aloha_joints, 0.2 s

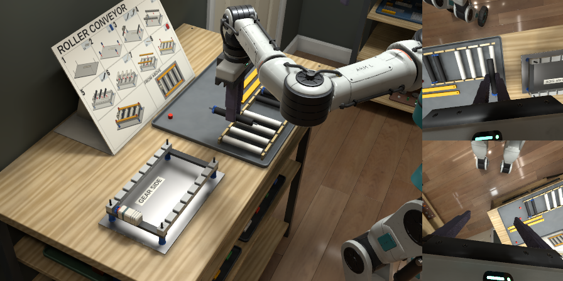R joints 116 4 -92 74 115 -97 72, 439 33 1103, 0 0 -100, 0 100 0, 128. L joints 102 93 -102 107 90 -90 45, 350 498 919, 0 -1 -100, -53 85 -1, 17. Torso joints 354. Base. Camera -530 1118 1732, 65 -41 -64, -51 -86 4
[1.782, 1.628, -1.775, 1.860, 1.573, -1.575, 0.792, 0.13, 2.031, 0.070, -1.600, 1.298, 2.015, -1.694, 1.249, 1.00, 0.354, 0.000, 0.000, 0.000]

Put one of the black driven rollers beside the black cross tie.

[1.791, 1.708, -1.753, 1.735, 1.551, -1.610, 0.589, 0.00, 2.034, 0.069, -1.599, 1.293, 2.016, -1.698, 1.247, 1.00, 0.352, 0.000, 0.000, 0.000]
